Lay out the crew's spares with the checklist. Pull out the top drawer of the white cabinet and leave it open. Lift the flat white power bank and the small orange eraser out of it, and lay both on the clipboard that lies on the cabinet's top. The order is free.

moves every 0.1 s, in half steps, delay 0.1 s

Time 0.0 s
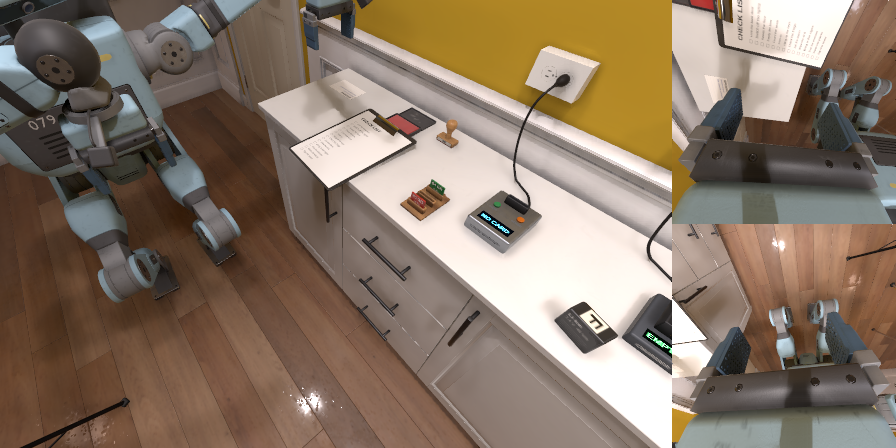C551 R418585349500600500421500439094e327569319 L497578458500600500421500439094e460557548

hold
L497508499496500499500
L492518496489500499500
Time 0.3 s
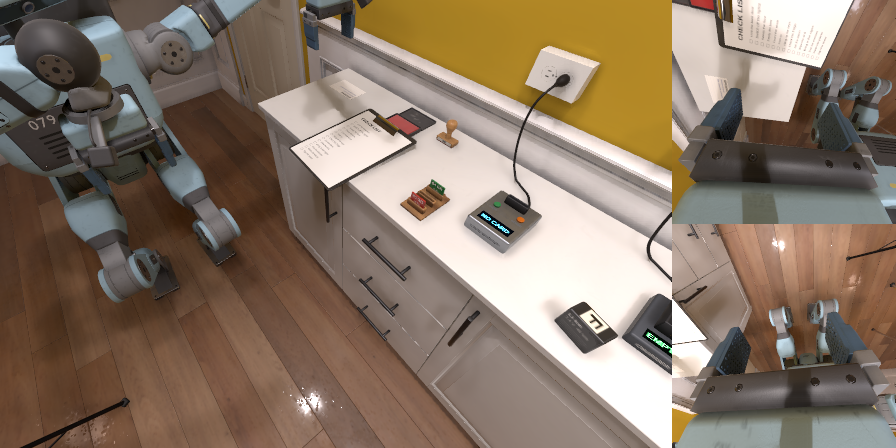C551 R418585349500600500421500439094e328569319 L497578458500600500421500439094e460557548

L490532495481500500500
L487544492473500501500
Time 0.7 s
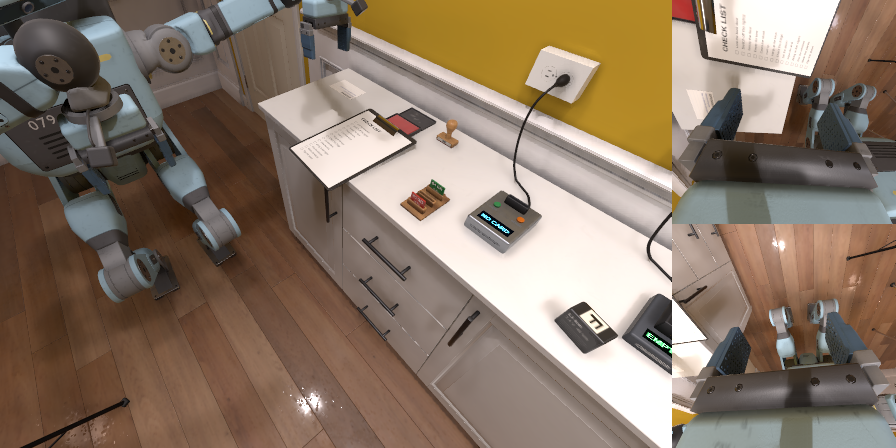C551 R418585349500600500421500439094e327569319 L494586457500599483421490440094e462574552

L482550477476498497500e520674460
L478558473477498495500e501640470
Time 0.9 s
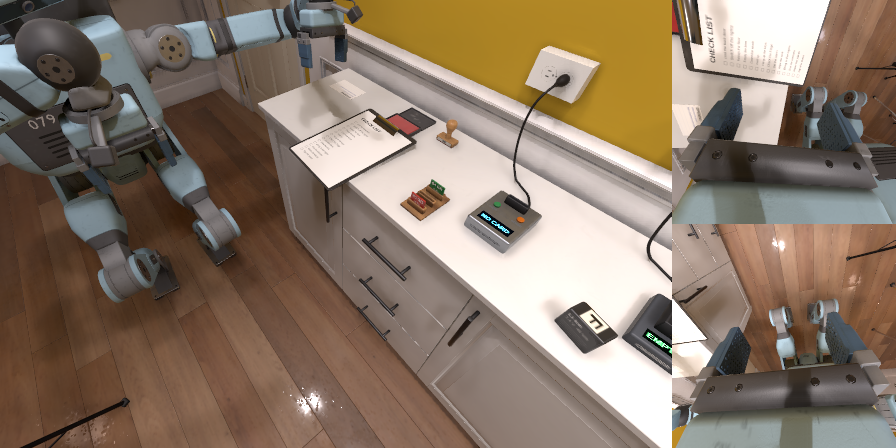C551 R419585349500600500421500439094e327568319 L492591454502596473421485441094e466596548

L473574458478498491500e489616479
L470582442487496485500
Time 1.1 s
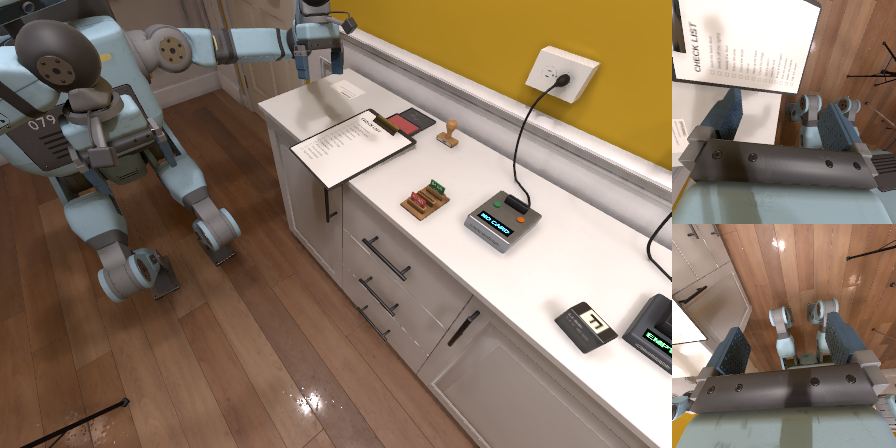C551 R418585349500600500421500439094e327569319 L489598451505593465421482442094e467612545

L473576431501494483500
L476558434511494482500e519446494
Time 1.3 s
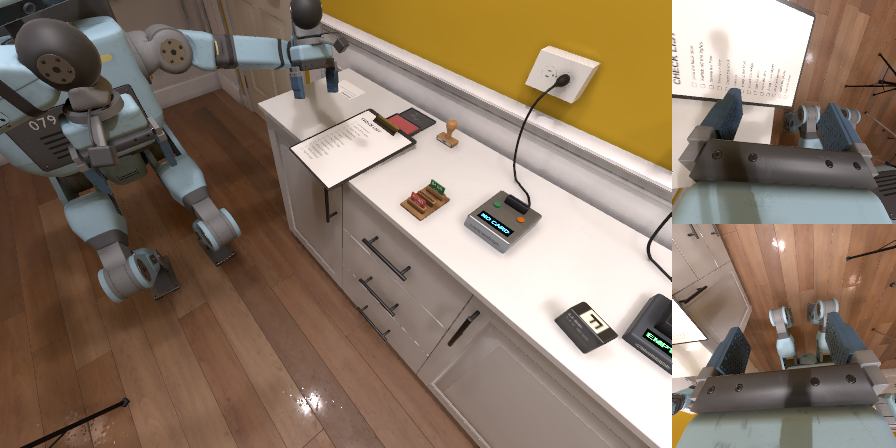C551 R419585350500600500421500439094e327569319 L486608444511592462421485441094e465621543

L484536453516494484500e526456477
L493522466515494489500e526490458
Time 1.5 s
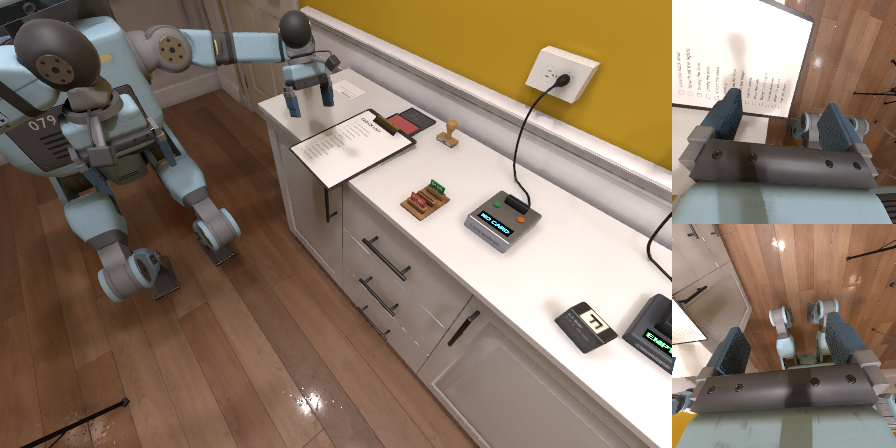C551 R418585349500600500421500439094e328569319 L484613437518593467422494438094e467615543

L496516470516496490500e527518441
L494516464521496489500e529538416
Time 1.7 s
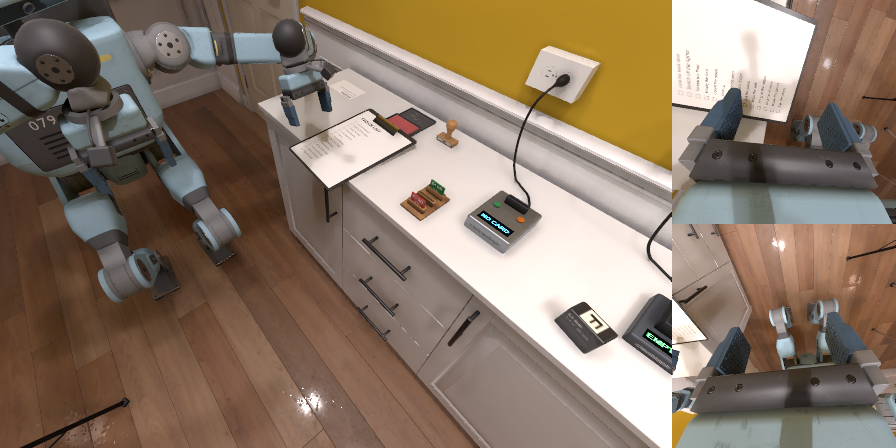C551 R418585349500600500421500439094e328569319 L483615434523594473423500436094e470614538

L493518454527494487500e532530401
L494516451529492486500e532508405
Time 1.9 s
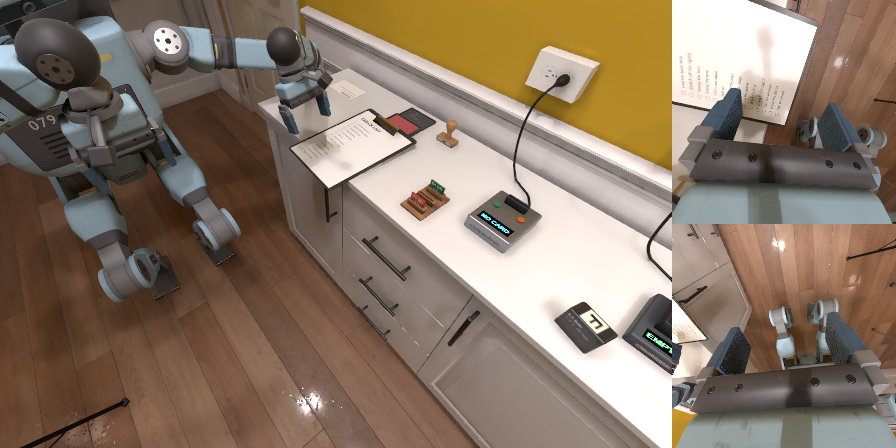C551 R418585349500600500421500439094e327569319 L482617429527595482424509436094e473618529

L494512458525494487500e528482425
L494510462523494488500e527452447
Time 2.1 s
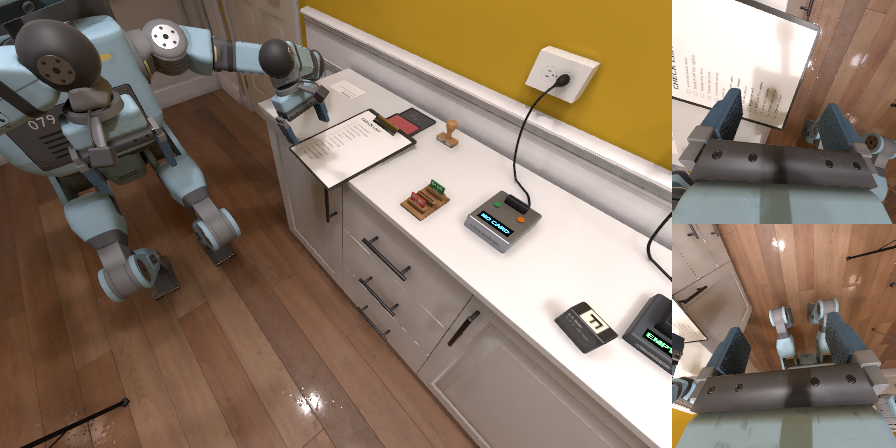C551 R418585349500600500421500439094e328568319 L482619424532594493427521435094e477619519

L497512465523494488500e525430456
R500500500 L495512466521496489500e521420457
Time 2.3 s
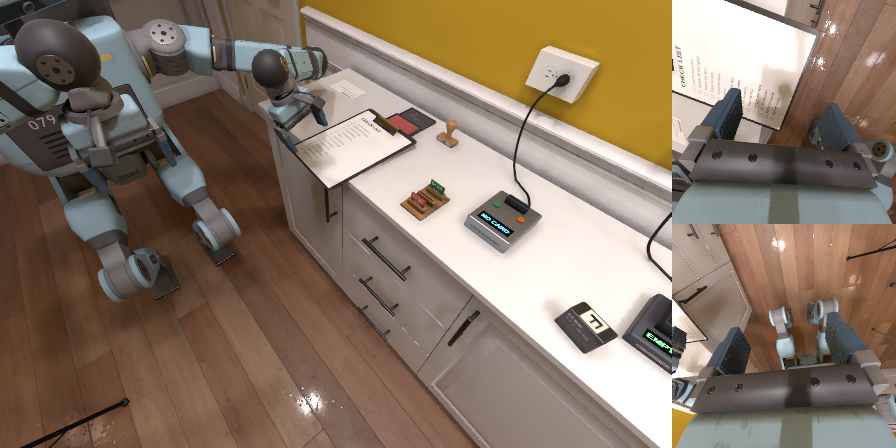C551 R418585349500600500421500439094e327569319 L481620420537593503430530436094e480614512

L495512466521496489500e518420454
L495514460523494488500e516414434
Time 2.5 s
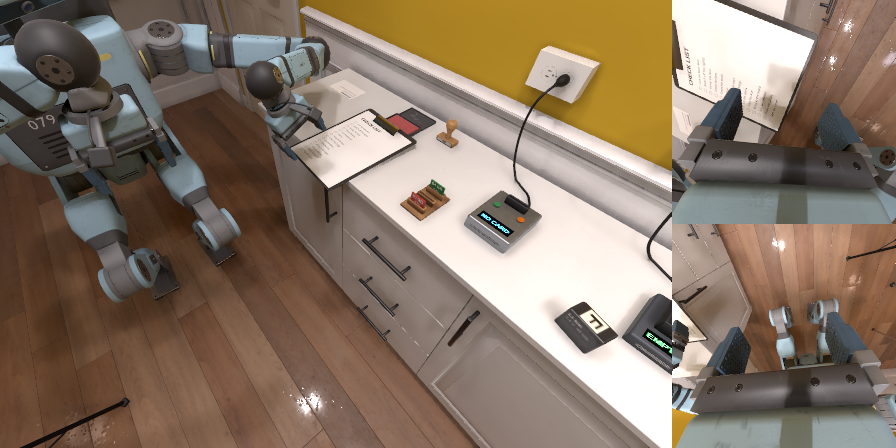C551 R418585349500600500421500439094e327568319 L481621416541591511432538437094e482606507

L494520451527494487500e511410418
L498522444530494484500e503412402
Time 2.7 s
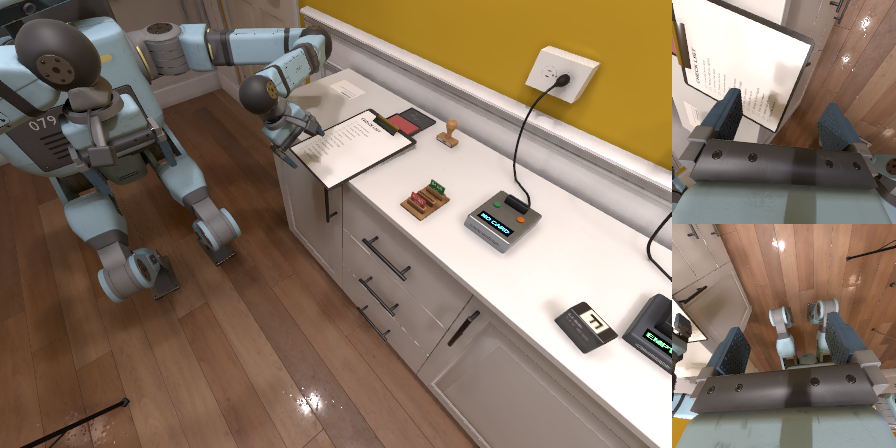C551 R418585349500600500421500439094e328569319 L480624410546586523437550441094e485592495

L501526439530494484500e494416388
L509534432530494484500e485438379
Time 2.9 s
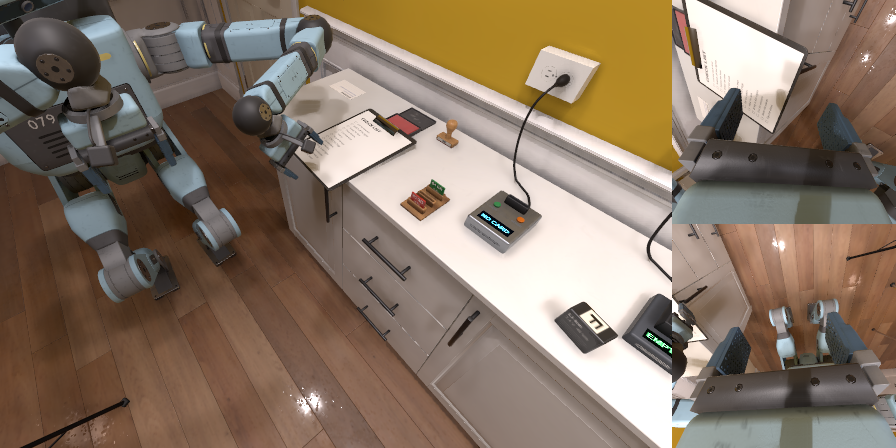C551 R418585350500600500421500439094e327568319 L480626405550581532441558445094e485586489

L518540422530494482460e475456369
L523550418527498485460e467468370
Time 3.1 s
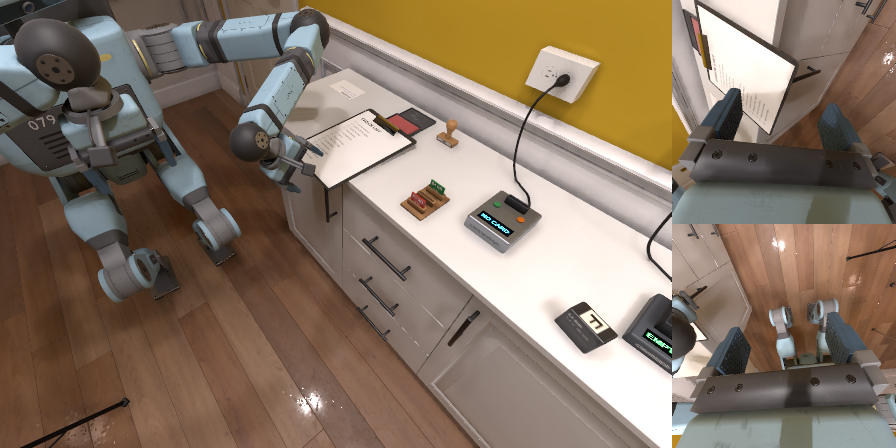C551 R418585349500600500421500439094e328569319 L482629397554573542446568451094e483579476

L530554418521500489460e458468375
L539558422514502491460e460490393
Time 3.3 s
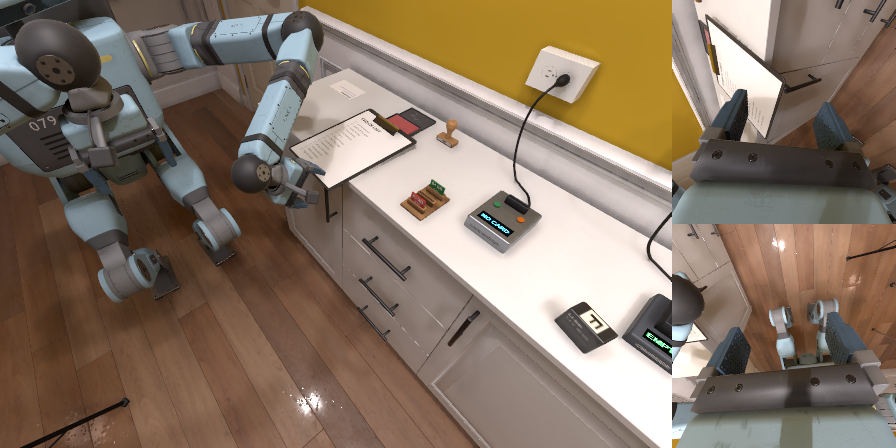C551 R418585349500600500421500439094e328569319 L485635388557565550451576457070e480576461

L549562425506504494476e469524413
L555570431501506497500e476544434
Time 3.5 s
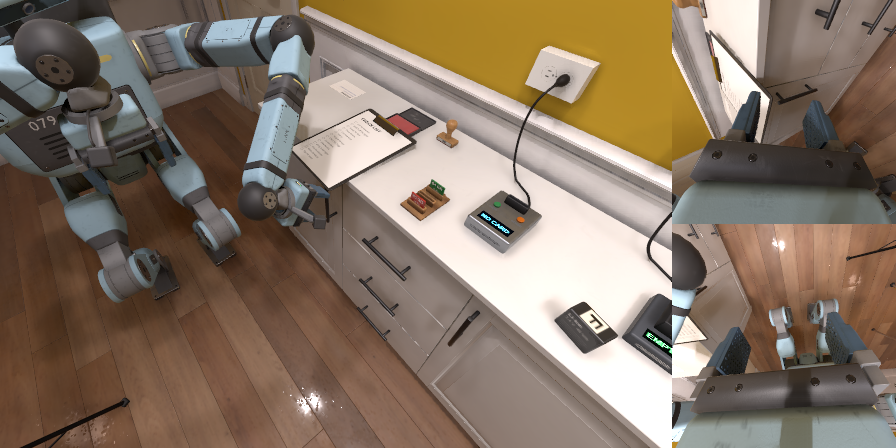C551 R418585349500600500421500439094e328569319 L490641379560561552453579461054e475574449

L557574439497508499500e480556446
L561578450496510499500e485566461
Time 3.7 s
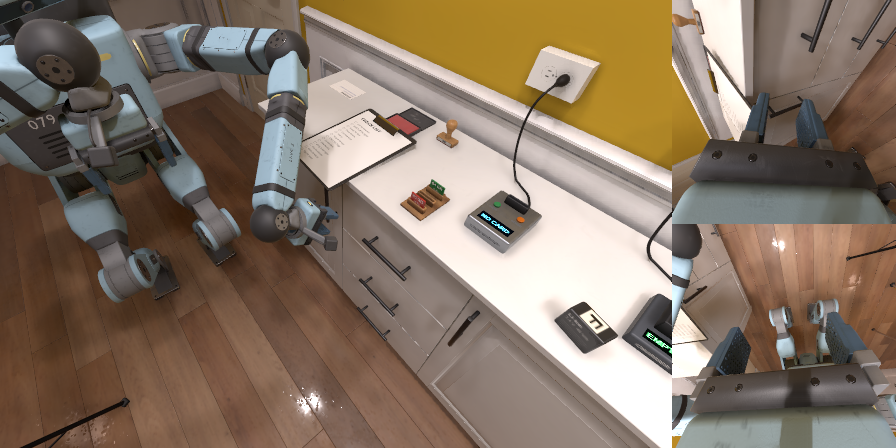C551 R418585349500600500421500439094e327568319 L496648372561560552453580462036e472578441

L566582463497508499500
L569586485499506498500
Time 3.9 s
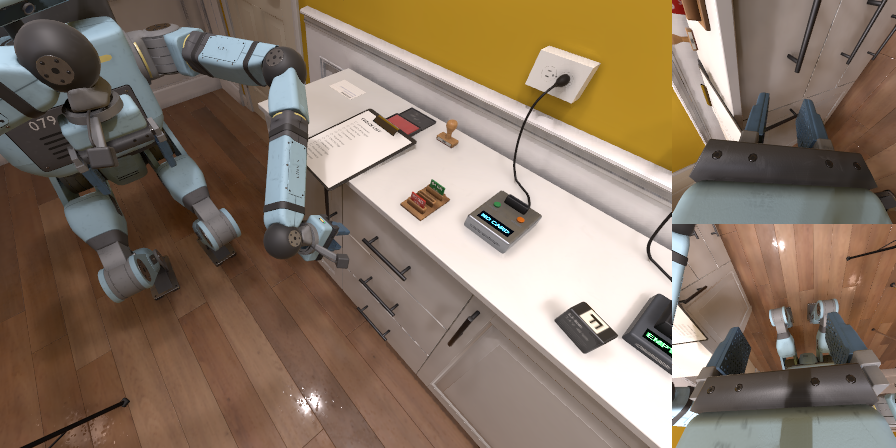C551 R418585349500600500421500439094e327569319 L503656367563560549453580463036e470585436

L568586507501506496500
L565582525502506493500
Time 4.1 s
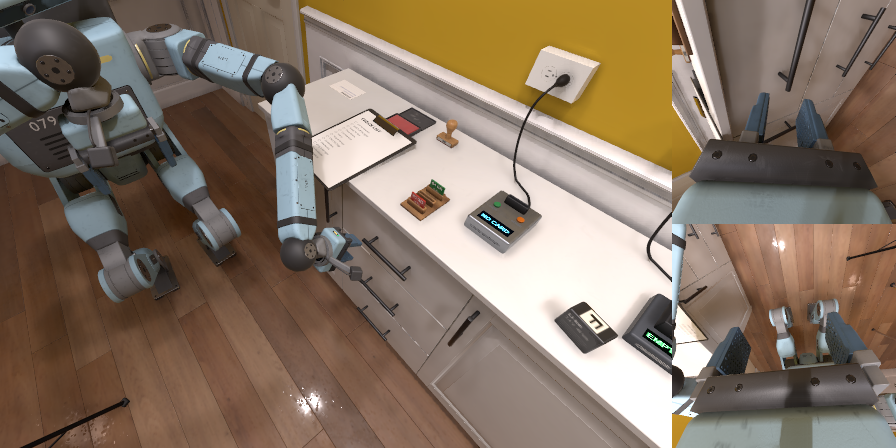C551 R418585349500600500421500439094e328569320 L511665366564559548454581463036e468592432

L563578536504504492500
L555566539505502496500
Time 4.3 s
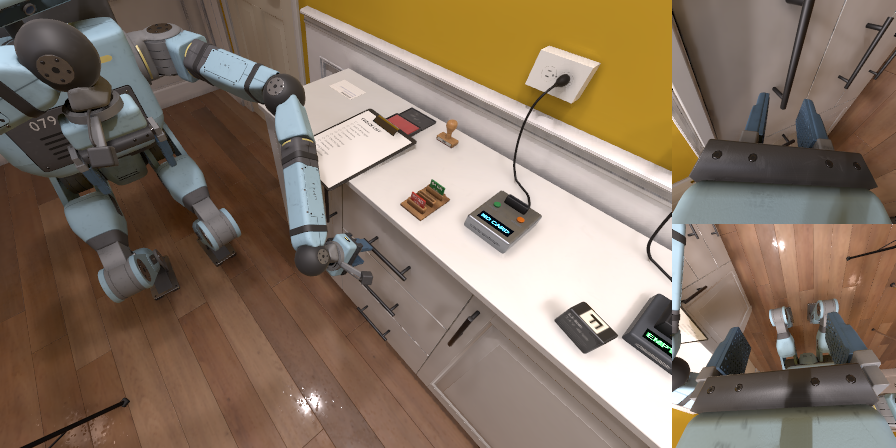C551 R418585349500600500421500439094e328569319 L518673368567556548456583465036e468598432

L546552535e506546517
L535536528500500500500
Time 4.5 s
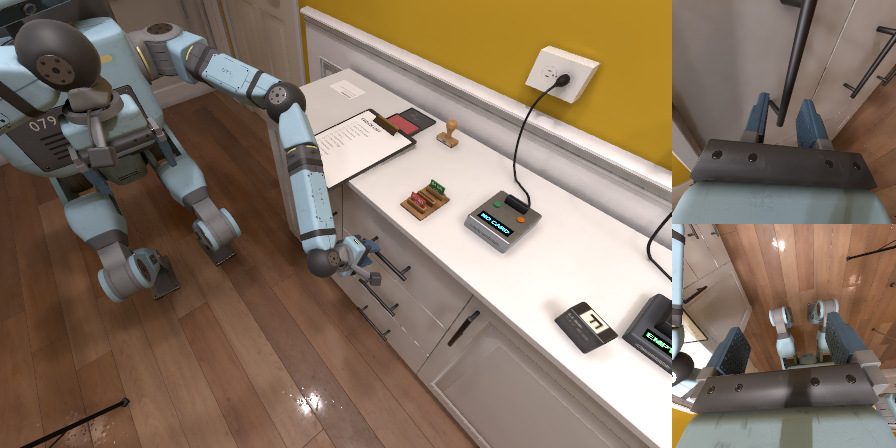C551 R418585349500600500421500439094e327569319 L524680372568555549457584467036e468604433

L527528523499500498464
L517516513
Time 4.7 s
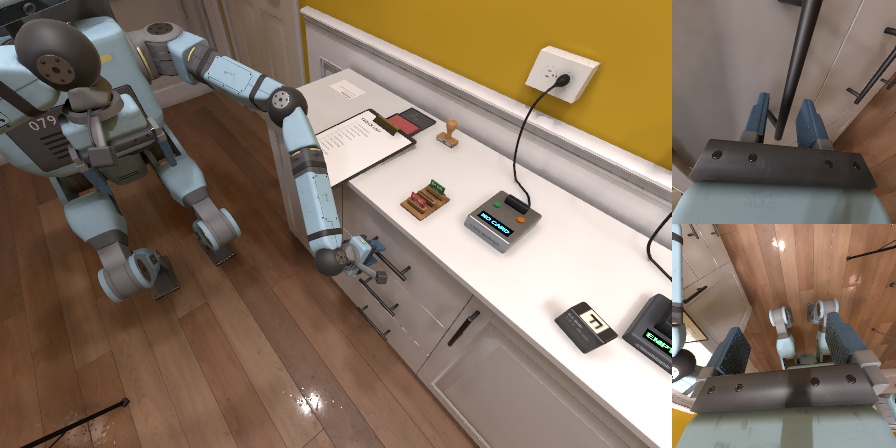C551 R418585349500600500421500439094e327569319 L527683375568554549457584467036e468608435

L508508506
hold
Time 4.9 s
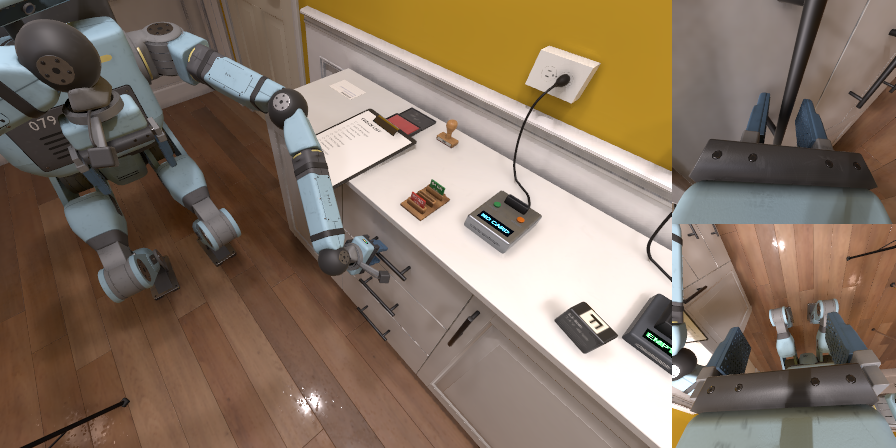C551 R418585349500600500421500439094e328569319 L529684376568554549457584467023e468609435

hold
L501500502500500500500
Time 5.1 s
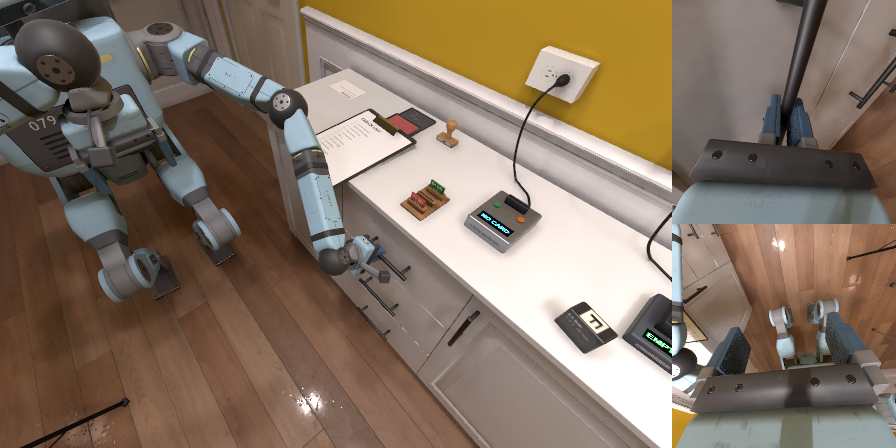C551 R418585349500600500421500439094e328569319 L529685376568554549457584467012e468609435

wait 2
L497500499
L486500490
L470500479
L449500460
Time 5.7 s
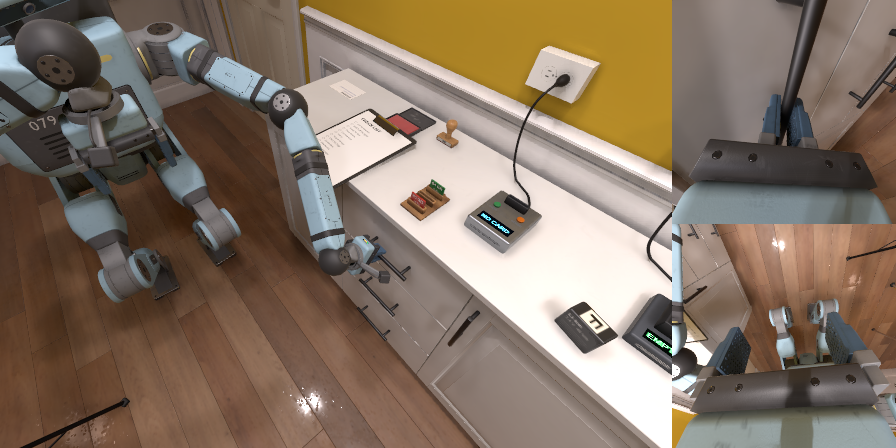C551 R419585349500600500421500439094e328569319 L529685376568554549457584467012e468609435

L430500448
L418500439
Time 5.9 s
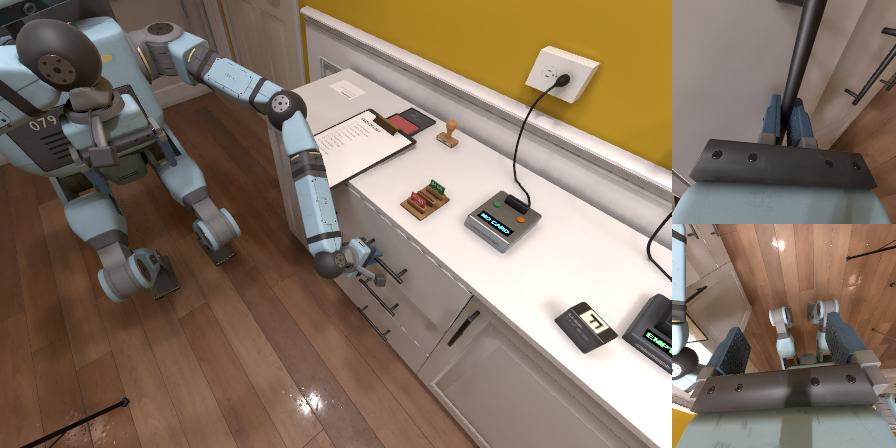C551 R419585350500600500421500439094e328569319 L525685373568554549457584467012e467610433

L418500437
L418500437
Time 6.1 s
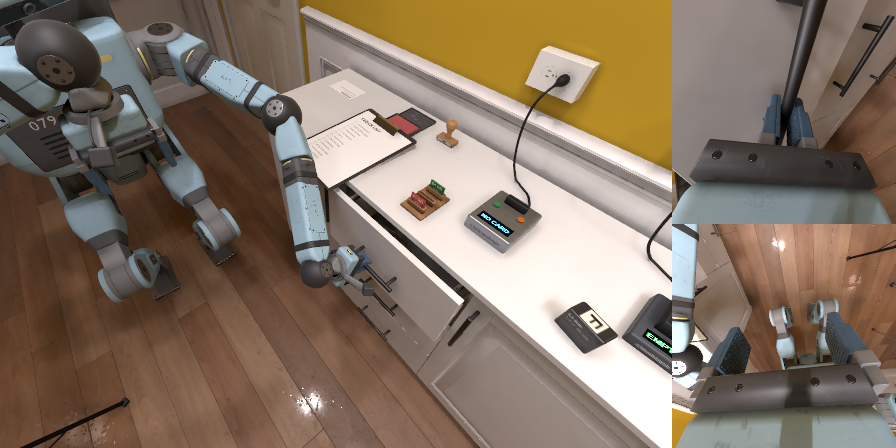C551 R418585349500600500421500439094e328569319 L516685367568554549457584467012e464611429

L418500437
L415500436
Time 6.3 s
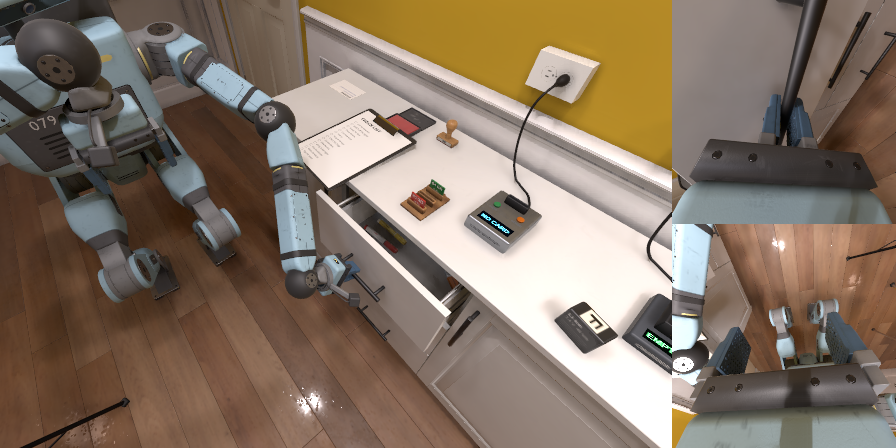C551 R418585350500600500421500439094e328569319 L508685360568554549457584467012e460612424

L415500436
L415500436
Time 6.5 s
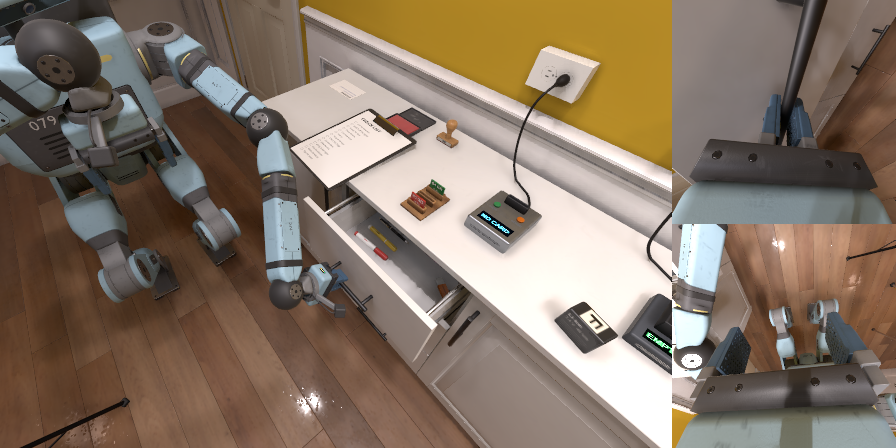C551 R418585349500600500421500439094e328569319 L500685354568554549457584467012e455614419

L418500437
L418500437
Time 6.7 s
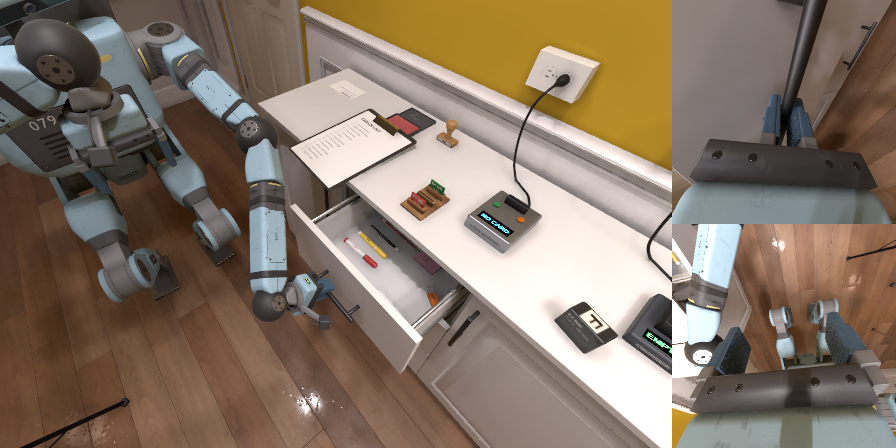C551 R418585349500600500421500439094e328569319 L491685347568554550457584467012e449616414

L423500439
L432500447
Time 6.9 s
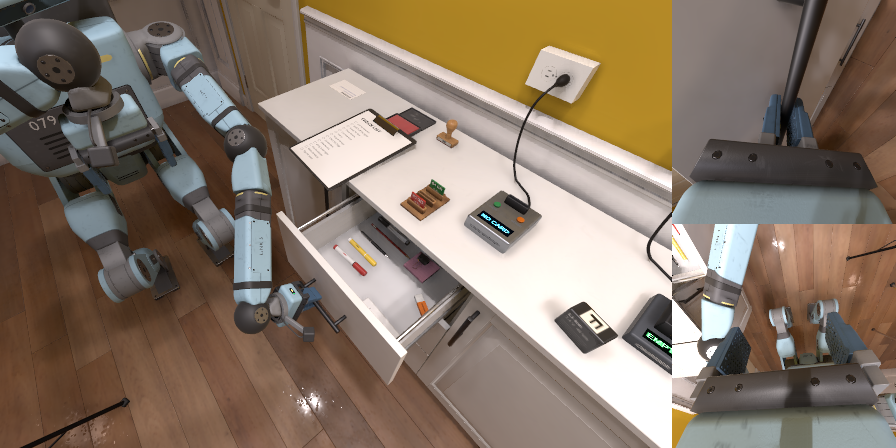C551 R418585349500600500421500439094e328569319 L483685341568554550457584467012e442618408

L446500457
L461500471
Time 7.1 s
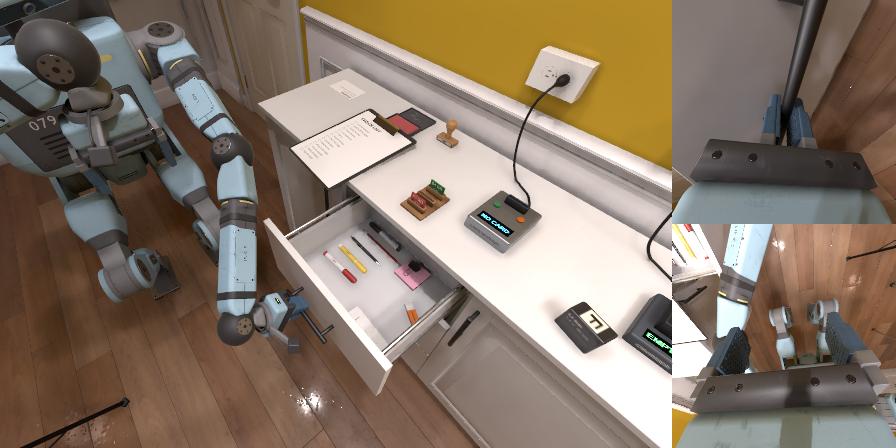C551 R418585349500600500421500439094e328569319 L476685335568554550457584467012e434620404

L475500481497502499524
L485500488
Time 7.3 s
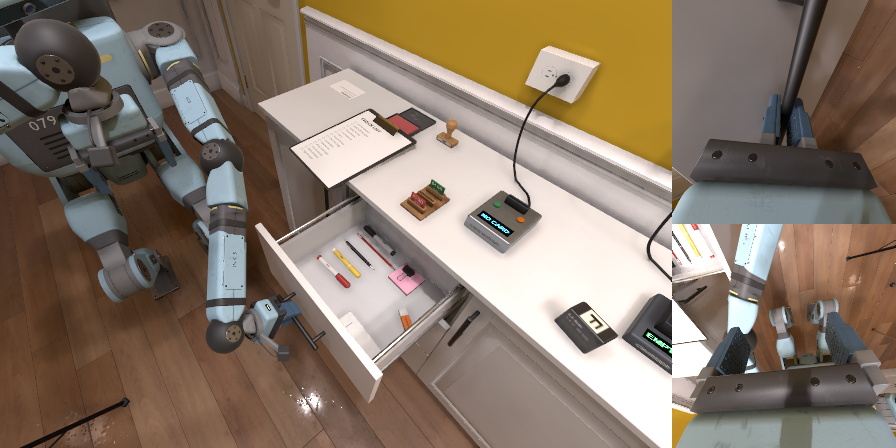C551 R418585349500600500421500439094e328569319 L472685332568554550457584467012e429622401

L491500492
hold
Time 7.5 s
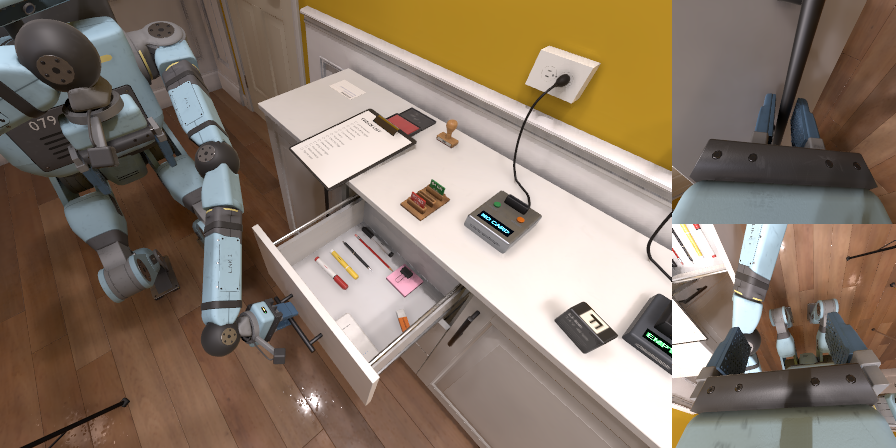C551 R418585349500600500421500439094e327569319 L470685331568554550457584467033e427622400

L499500498500502500500
hold
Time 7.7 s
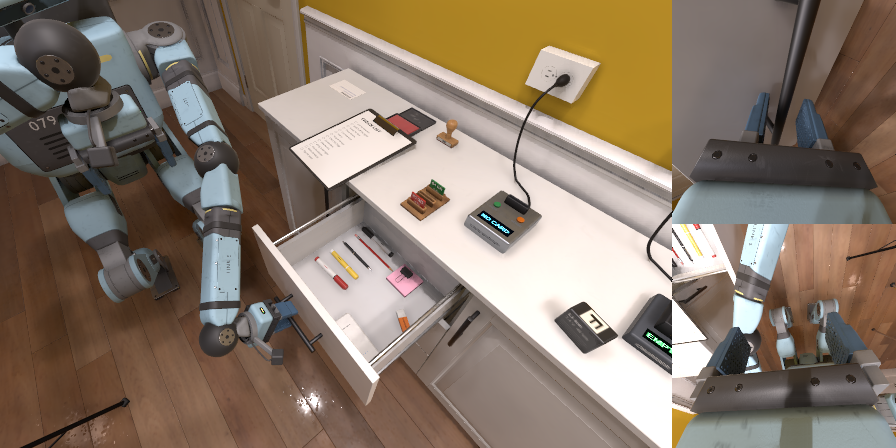C551 R418585349500600500421500439094e327569319 L470685331568554549457584467036e427622400

hold
hold
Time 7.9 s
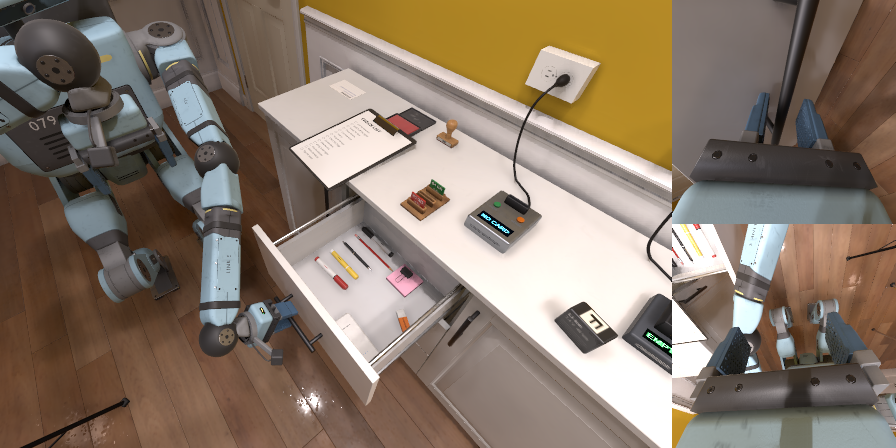C551 R418585349500600500421500439094e328569319 L470685330568554549457584467036e427622400

hold
L487490492
L475474481498500501500
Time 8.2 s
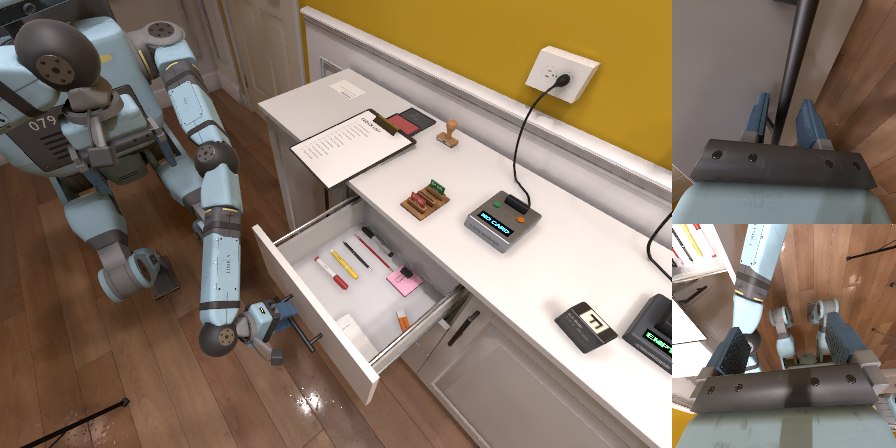C551 R418585349500600500421500439094e328569319 L469684330568554549457584467036e427622400

L471450470494502502500
L480428466491502505500
